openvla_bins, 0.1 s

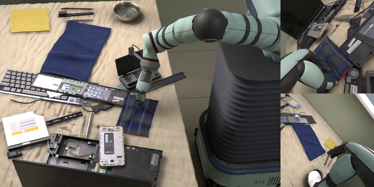R 69 -446 1657, -3 69 72, -99 6 -10, 81, tips 13 -10 103, 18 89 104, 3 90 105. L 4 21 1591, -3 70 72, 24 -69 68, 9, tips 12 -23 105, 13 -54 105, 5 -37 62. Camera 1171, 3 -69 -72

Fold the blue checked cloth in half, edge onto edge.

128 128 128 128 128 128 255 128 128 128 128 128 128 128 128 128 128 129 127 128 128 128 5 128 128 128 128 129 128 128 128 128
